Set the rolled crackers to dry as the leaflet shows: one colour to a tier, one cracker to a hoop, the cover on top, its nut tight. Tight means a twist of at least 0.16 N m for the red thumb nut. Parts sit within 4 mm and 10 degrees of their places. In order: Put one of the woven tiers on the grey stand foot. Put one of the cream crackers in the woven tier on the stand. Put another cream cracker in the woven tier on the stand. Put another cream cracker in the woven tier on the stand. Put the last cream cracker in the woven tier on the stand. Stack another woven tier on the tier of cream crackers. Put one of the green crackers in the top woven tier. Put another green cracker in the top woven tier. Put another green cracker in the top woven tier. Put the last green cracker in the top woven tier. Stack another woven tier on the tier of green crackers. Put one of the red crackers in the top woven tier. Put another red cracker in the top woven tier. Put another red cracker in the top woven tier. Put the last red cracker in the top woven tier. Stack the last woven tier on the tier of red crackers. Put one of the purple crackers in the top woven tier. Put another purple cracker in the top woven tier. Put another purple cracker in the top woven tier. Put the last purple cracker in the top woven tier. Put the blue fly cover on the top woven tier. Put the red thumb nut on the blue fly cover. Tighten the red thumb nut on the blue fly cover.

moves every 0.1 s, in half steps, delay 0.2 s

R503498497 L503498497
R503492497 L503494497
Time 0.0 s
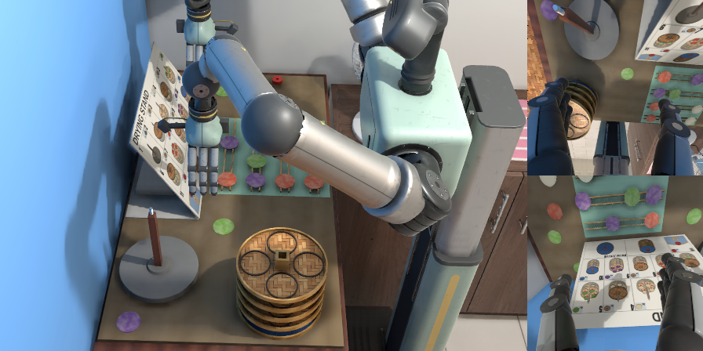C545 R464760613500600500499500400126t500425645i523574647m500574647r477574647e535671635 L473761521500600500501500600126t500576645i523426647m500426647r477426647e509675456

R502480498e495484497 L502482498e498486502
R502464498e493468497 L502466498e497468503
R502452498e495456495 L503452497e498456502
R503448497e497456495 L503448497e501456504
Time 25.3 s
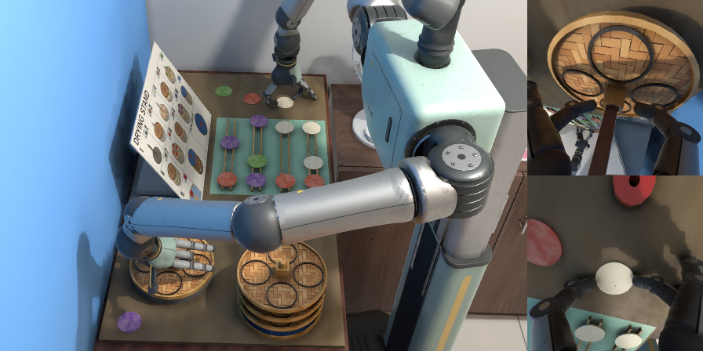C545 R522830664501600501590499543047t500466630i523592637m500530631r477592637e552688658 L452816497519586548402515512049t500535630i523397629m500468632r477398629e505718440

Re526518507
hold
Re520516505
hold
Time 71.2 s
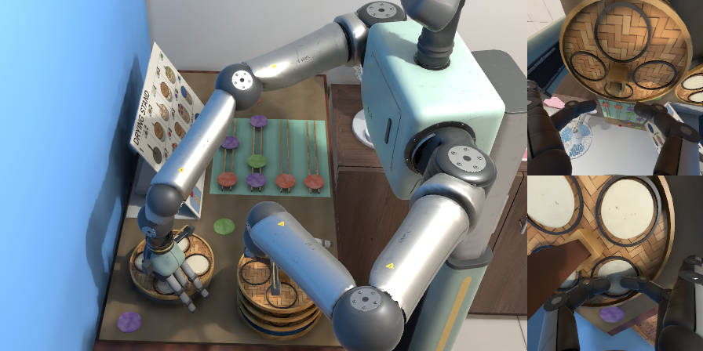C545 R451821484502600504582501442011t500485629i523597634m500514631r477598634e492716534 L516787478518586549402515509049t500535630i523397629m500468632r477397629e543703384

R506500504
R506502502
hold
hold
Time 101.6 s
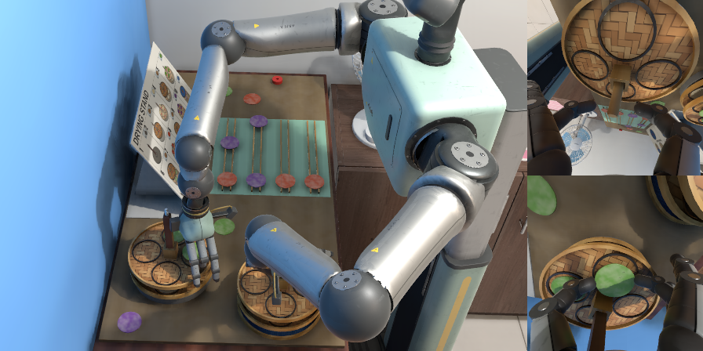C545 R467810497494600497540500408050t500465632i523583642m500533634r477582643e482710566 L517797479519585549402516510050t500535631i523398629m500467632r477398629e538698388

Rt500501500m500499500
R502498504t500500501m500500501
R502496504t500499501m500501501
Rm500499500
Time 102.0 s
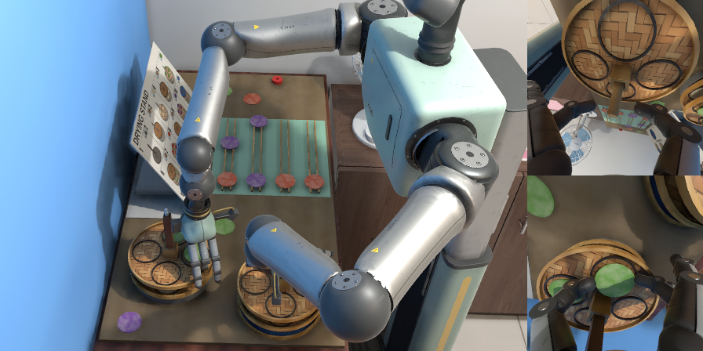C545 R467811497494600497540500408051t500465632i523583642m500533634r477582643e483711566 L517797479519585549402516510050t500535631i523398629m500467632r477398629e538698388

R502494502m500500501
R502490504t500498504m500502504
R506478508t500497504m500503505
R510466516t500499501i500504498m500500501r500504498
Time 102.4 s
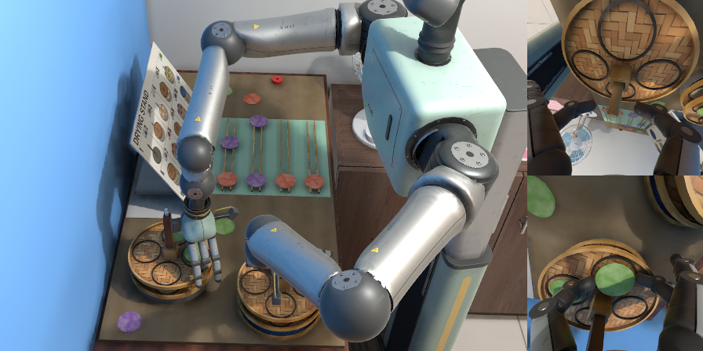C545 R467810497494600497540500408053t500464634i523583642m500534635r477582643e482710566 L517797479519585549402516510050t500535631i523398629m500467632r477398629e538698388

R515460536502500500500i500510494r500511493e497472530
R524464559502502500500i500512492m500499498r500515490e497456548
R534476579502504498500i500512492m500501499r500514490e500464566
R545492593502504496500t500500499i500509494r500510493e504486580
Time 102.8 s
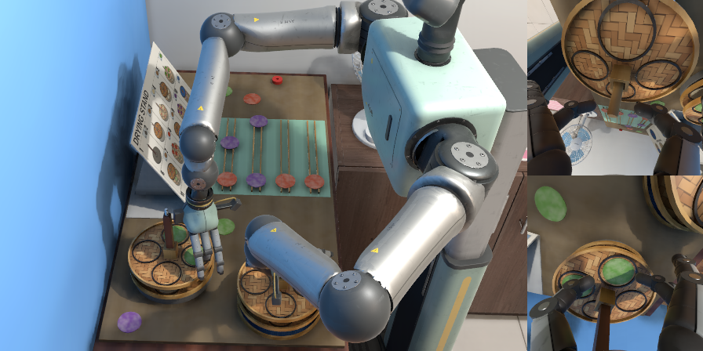C545 R469804501494600498540500408056t500462636i523587640m500536638r477586641e482706570 L517797479519585549402516510050t500535631i523398629m500467632r477398629e538698388

R549516599502504494500i500506496r500506495e508506584
R547534595502506494500i500504496r500504497
R532550581502506494500
R516564568502504496500i500502498
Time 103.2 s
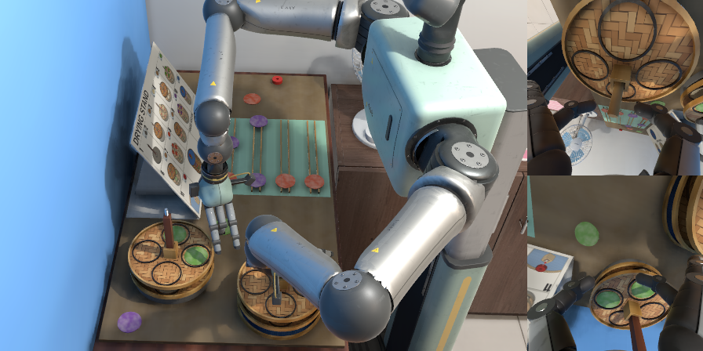C545 R477803519496600499537501407056t500462635i523600632m500536637r477600631e483702587 L517797479519585549402516510050t500535631i523398629m500467632r477398629e538698388

R503568548502502496500
R499564526500502498500
R498554514500502500500
R500538506
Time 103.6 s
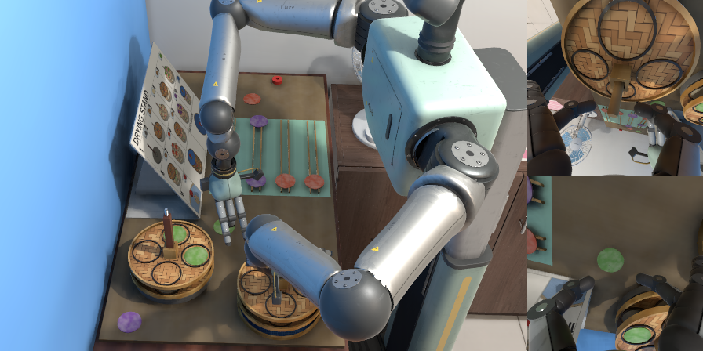C545 R482816533500600500534500406057t500462635i523602629m500536637r477603629e486710598 L517797479519585548402516510050t500535631i523398629m500467632r477398629e538698388

R500518500
R502506500500500500500
hold
hold
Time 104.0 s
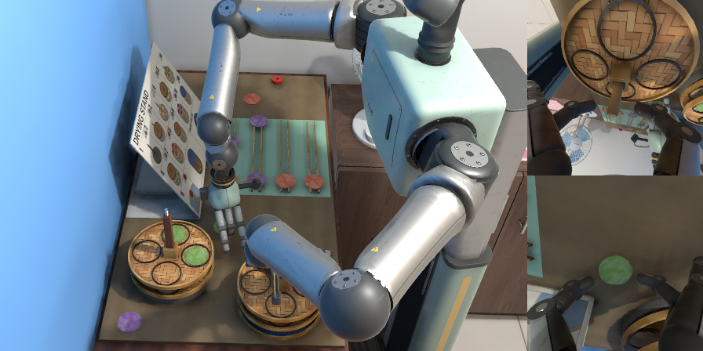C545 R481825535500600500533500406057t500462635i523603629m500536637r477603629e486715598 L517797479519585548402516510050t500535631i523398629m500467632r477398629e538698388

R502508502
R502518502
R504518502
R504514500
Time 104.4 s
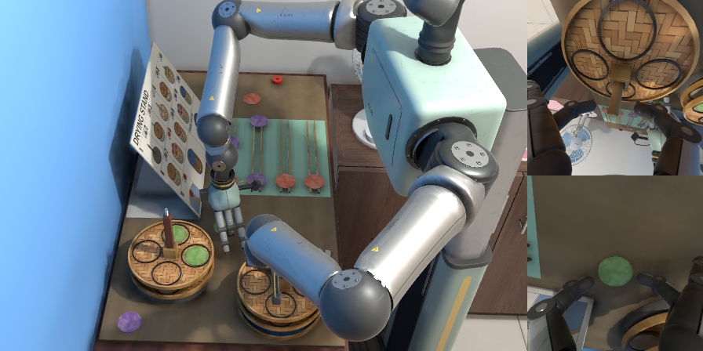C545 R481826535500600500533500406057t500462635i523603629m500536637r477603629e486716598 L517797479519585548402516510050t500535631i523398629m500467632r477398629e538698388

R502508500
R502506502t500502498m500498498
R502510502t500502500m500498500
R502510502t500505499i500496504m500494499r500496504
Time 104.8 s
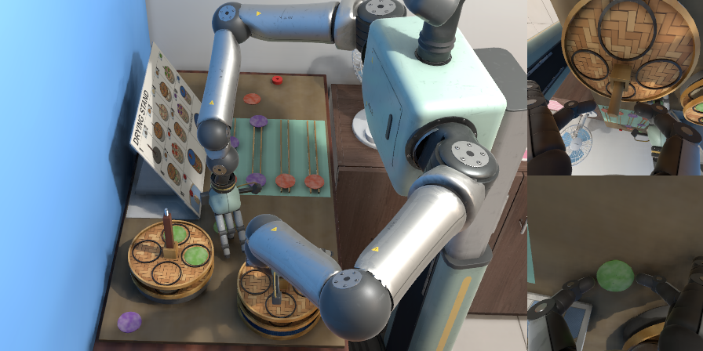C545 R481829535500600501533501406057t500462635i523603629m500536637r477603629e486718598 L517797479519585548402516510050t500535631i523398629m500467632r477398629e538698388

R502510500i500494505m500494499r500494505
Ri500494505m500494499r500494505
R502510502i500494505r500494505
Rt500503500i500494505m500497500r500494505
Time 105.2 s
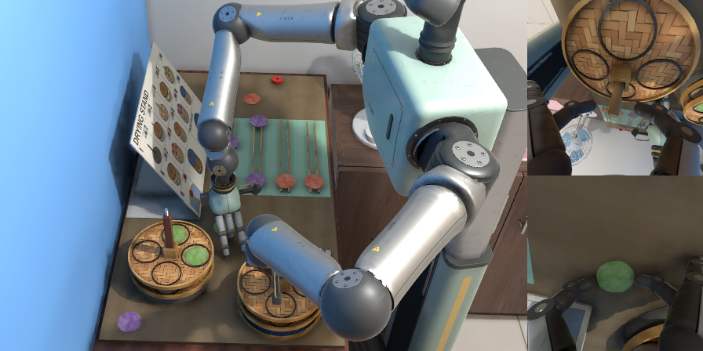C545 R481829535500600501533501406050t500465632i523598633m500532634r477599633e486718597 L517797479519585548402516510050t500535631i523398629m500467632r477398629e538698388

Ri500493505m500497499r500494505
R502504504t500502499i500496503r500496503
R502492504
R504474504t500503499i500496503m500498499
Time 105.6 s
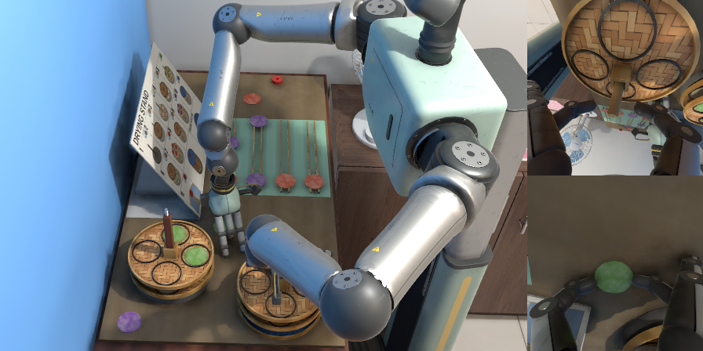C545 R481830535500600500534500406046t500466632i523594636m500530633r477595636e486718598 L517797479519585548402516510050t500535631i523398629m500467632r477398629e538698388

R508448504i500498502m500498498
R514428504t500502499m500497498
R516424502502506500500
R514424498502514500500
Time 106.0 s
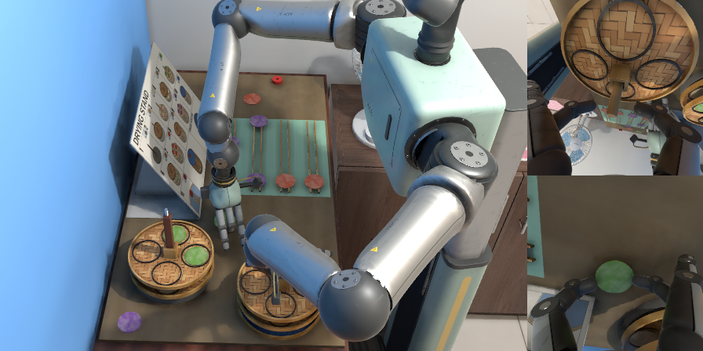C545 R482822536500600500534500406046t500467631i523591639m500530633r477592638e486715599 L517797479519585548402516510050t500535631i523398629m500467632r477398629e538698388

R510418486500528500500t500502499e496454496
R505416474500542500500e491436478 Le498500500
R497426450500548502500e487428446
R486438426500552502500e486430418
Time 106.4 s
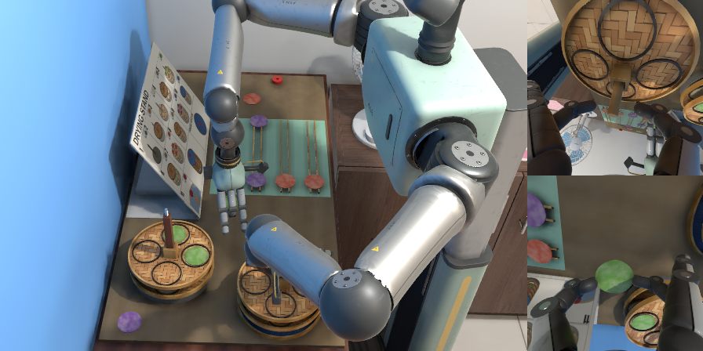C545 R484805534499600500518500402046t500467631i523589640m500530633r477592638e486706601 L517797479519585548402516510050t500535631i523398629m500467632r477398629e538698388

R476456409500556502500e487442398
R469472399502558502500e489472392
R461488395500558502500e495492386
R455500397500556502500e503496386
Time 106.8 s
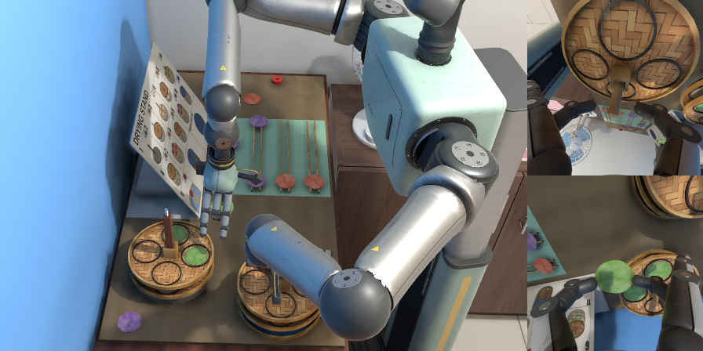C545 R480793517498600501478501402046t500467631i523589640m500530633r477592638e484692586 L517796479519585548402516510050t500535631i523398629m500467632r477398629e538698388

R447508401500558504500e509508386
R444516409500558504500
R436530426500556502500
R430544442500554502500
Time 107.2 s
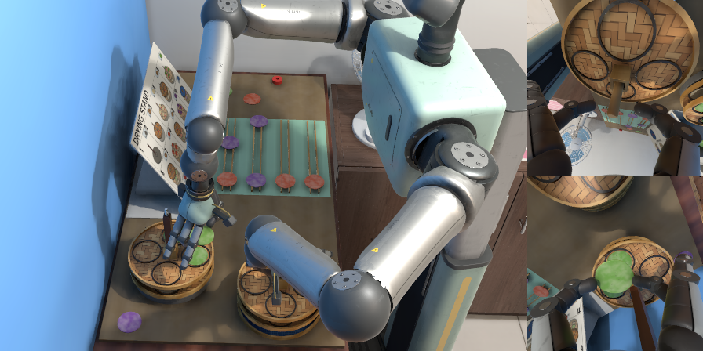C545 R469794495497600504439501421046t500467631i523589640m500530632r477592638e484691561 L517797479519585548402516510050t500535631i523398629m500467632r477398629e538698388

R435554470500548504500
R448556491500540504500
R466548505500528502500
R480538509500518502500
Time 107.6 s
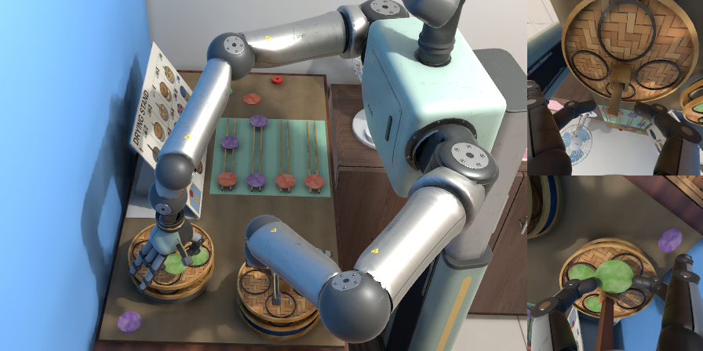C545 R455804484498600505414501449046t500467631i523589640m500530632r477592638e488702542 L517797479519585549402516510050t500535631i523398629m500467632r477398629e538698388

R494518506500508502500
R500504504
R502500504500500502500
hold
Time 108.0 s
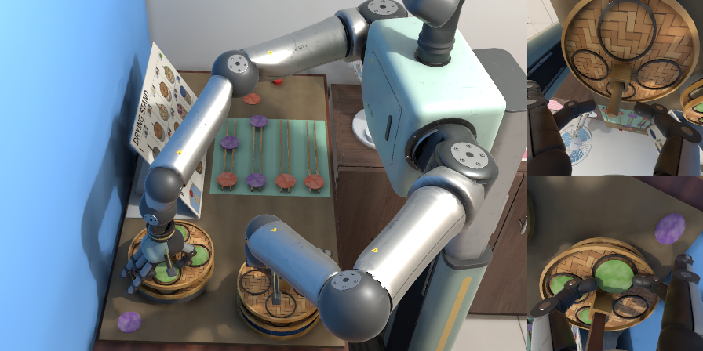C545 R451810484499600506408501460046t500467631i523589640m500530632r477592638e490710537 L517797479519585548402516510050t500535631i523398629m500467632r477398629e538698388

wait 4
R504498504
hold
hold
R502500504
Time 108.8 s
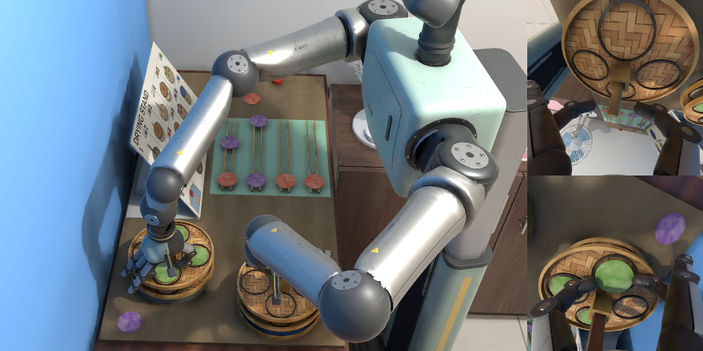C545 R451811484498600506408501460046t500467631i523589640m500530632r477592638e490710537 L517797479519585549402516510050t500535631i523398629m500467632r477398629e538698388

R500502504
R500504502
Ri500501499m500497499
Rt500501500i500501500m500499500
R504496504t500500501m500500501
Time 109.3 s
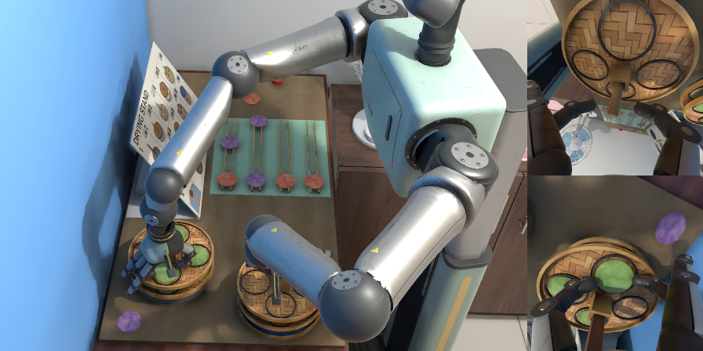C545 R451811484498600506408501460046t500467631i523589640m500530632r477592638e490710537 L517797479519585549402516510050t500535631i523398629m500467632r477398629e538698388

R504494504t500499501i500501499m500501501
R502494504
R502494504t500496504i500506496m500504504r500504497
R506492502i500509493m500505503r500506495
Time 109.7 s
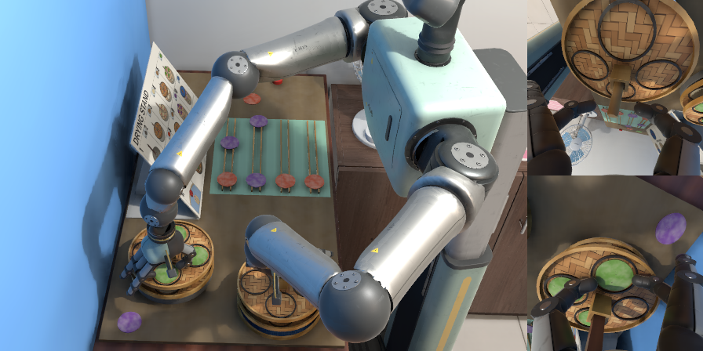C545 R451811484498600506408501460046t500467631i523589640m500531633r477592638e490710537 L517797479519585549402516510050t500535631i523398629m500467632r477398629e538698388

R520480501i500510492
R538470503500500498500t500499501i500505496r500506495
R562466514502494498500i500508493r500506495e485468532
R583468524502488498500m500501500e479466545
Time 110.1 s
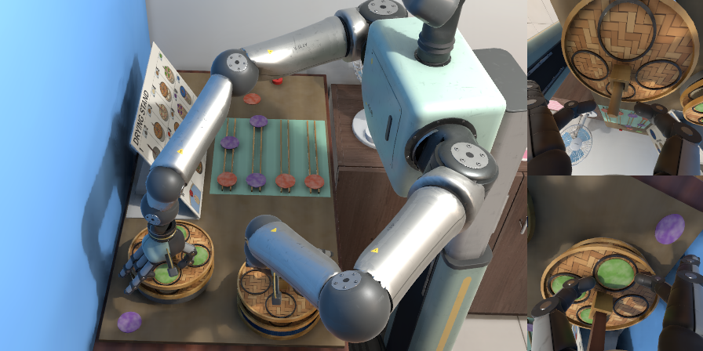C545 R453809484498600506408501460054t500463635i523595635m500535636r477596635e490709538 L517797479519585549402516510050t500535631i523398629m500467632r477398629e538698388

R595470541500482496500t500499499i500504496e482458557 L502498504500500500500
R598474555500480494500i500504497e484458562 Le498502498
R594480571502480494500r500501499e486466566 L502500502
R592486586502480494500i500503497e488480574
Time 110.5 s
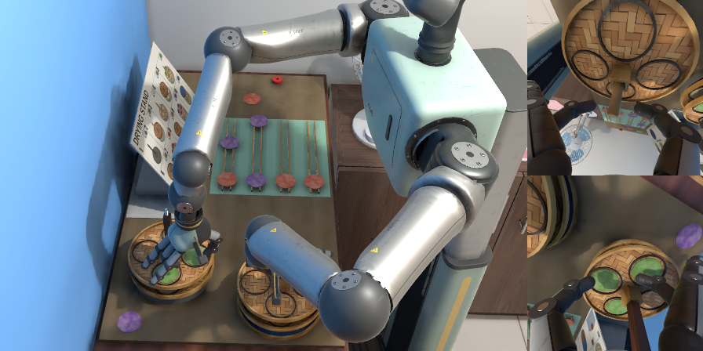C545 R469802488499600507412502452056t500462635i523600632m500536636r477602630e485700549 L517796479519585549402516510050t500535631i523398629m500467632r477398629e538697388

R578484592502480492500i500501499
R573490600502480492500
R559494608502480492500
R551498617502480490500
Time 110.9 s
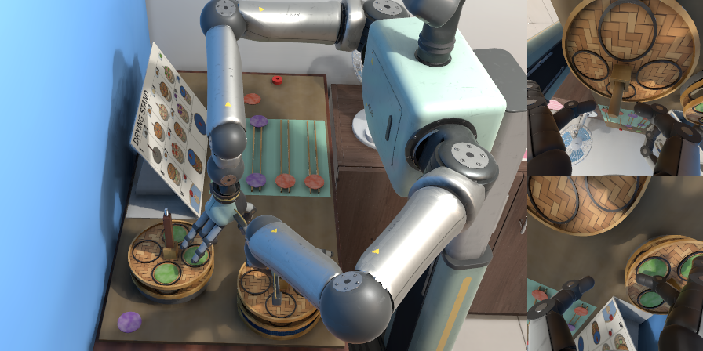C545 R488799505501600507421506440057t500462635i523603629m500536636r477602629e483694566 L517797479519585549402516510050t500535631i523398629m500467632r477398629e539698388

R543500619500480490500e511492606
R537500615498480490500
R531502619498480488500
R527504623496480488500
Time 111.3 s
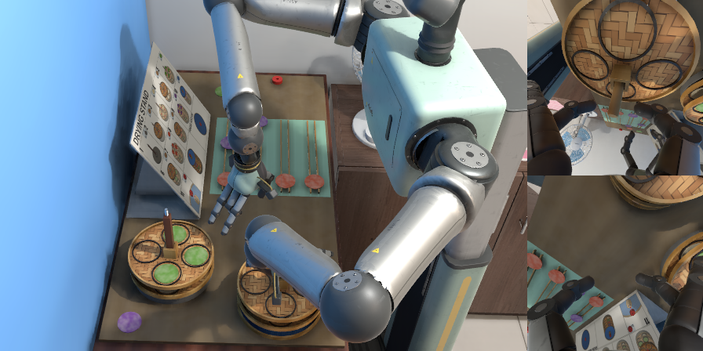C545 R499798529506600508431510428057t500462635i523603629m500536636r477602629e483693587 L517797479519585549402516510050t500535631i523398629m500467632r477398629e539698388

R519504624494480490500
R515506622492480490500
R513506624490480490500
R509504622488480490500
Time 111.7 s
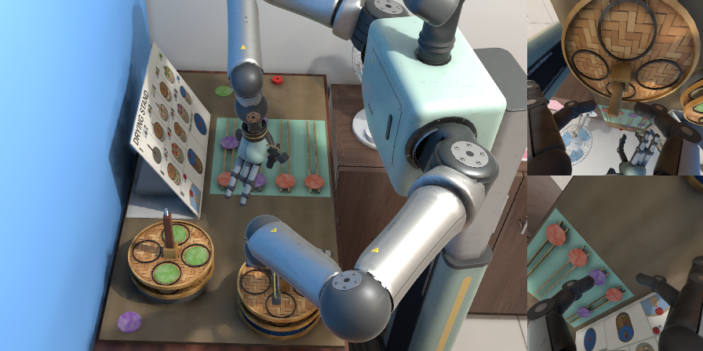C545 R504799555512599505443511418057t500462635i523603629m500536636r477602629e493694616 L517797479519585549402516510050t500535631i523398629m500467632r477398629e539698388

R507504622488480492500
R503504622486482494500
R499506620486482496500
R499508622486482498500
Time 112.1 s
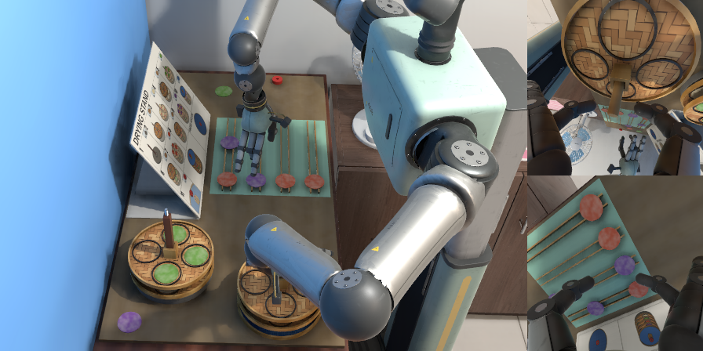C545 R506800582519598498457506410057t500462635i523603629m500536636r477602629e518698644 L517797479519585549402516510050t500535631i523398629m500467632r477398629e539698388

R497510618486486498500
R493510616488494500500
R489512618490498500500
R489512620492500500500
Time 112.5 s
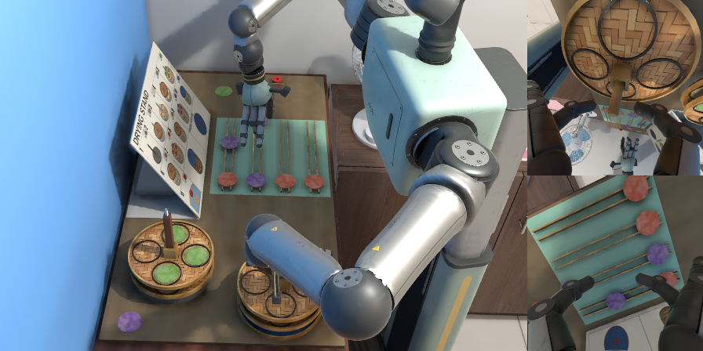C545 R506802607521597489468496405057t500462635i523603629m500536636r477602629e544705658 L517797480519585549402516510050t500535631i523398629m500467632r477398629e538698388

R485510618494500500500
R479508619494500500500
R467510615494500500500
R461516609496500500500
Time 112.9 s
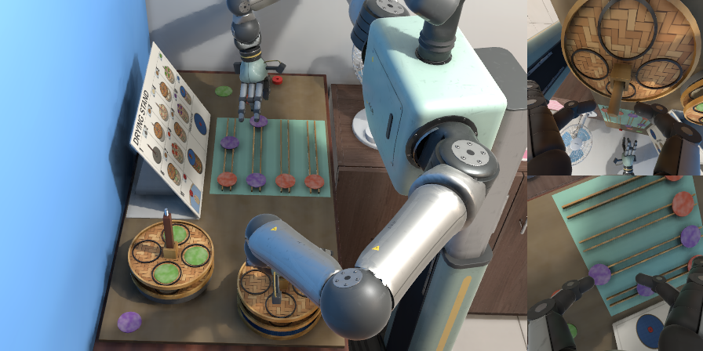C545 R503805633522596481468489406057t500462635i523603629m500536636r477602629e554708660 L517797480519585549402516510050t500535631i523398629m500467632r477398629e538698388

R449520603498500500500
R441520596500500502500
R430526586506500504500
R428534574510500508500
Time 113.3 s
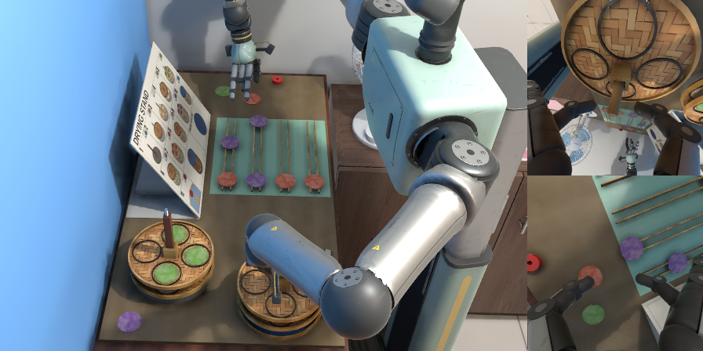C545 R495809658522595476467484407057t500462635i523603629m500536636r477602629e542706657 L517797480519585549402516510050t500535631i523398629m500467632r477398629e538698388

R431542556518498516500
R441548538527498521500
R463546519529500525500
R484538504527502525500
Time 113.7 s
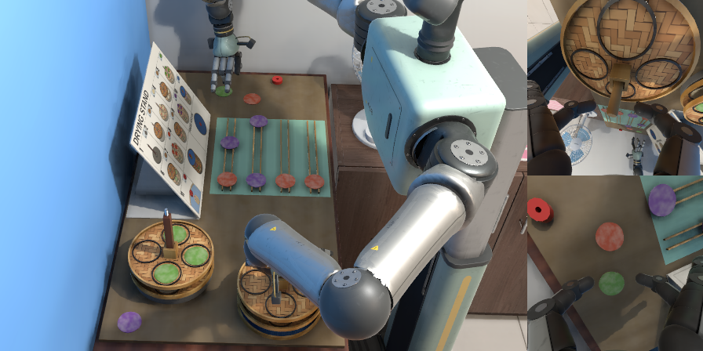C545 R479816674517597482469488406057t500462635i523603629m500536636r477602629e522711647 L517797480519585549402516510050t500535631i523398629m500467632r477398629e539698388

R494522496519502520500
hold
hold
hold
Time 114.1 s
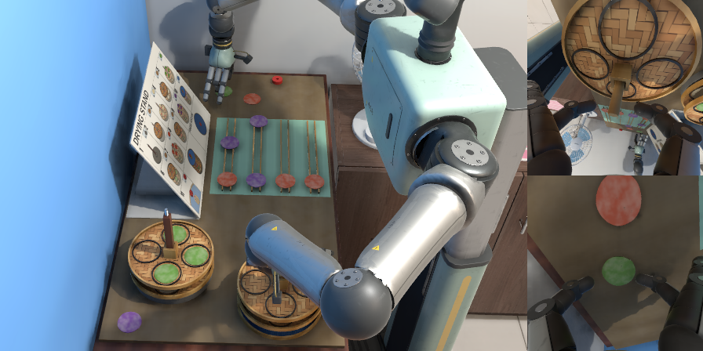C545 R474825678501600499469500405057t500462635i523603629m500536636r477602629e531711652 L518796480519585549402516510050t500535631i523398629m500467632r477398629e539698388

hold
hold
hold
R506496494
